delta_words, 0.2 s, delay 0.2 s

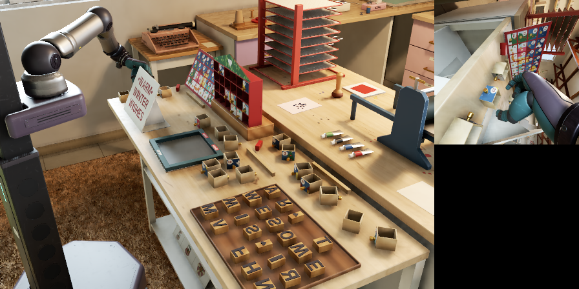R -345 723 1861, 23 67 -71, 95 0 30, 36, tips 15 12 125, 15 82 126, 6 44 75, -10 40 66, -21 39 59. Base. Camera 788, -1 49 87, 100 3 0

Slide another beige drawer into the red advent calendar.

R right 1 down 24 away 2 open 1t500501500i500499500m500500500r500500500l500500500 B500500500
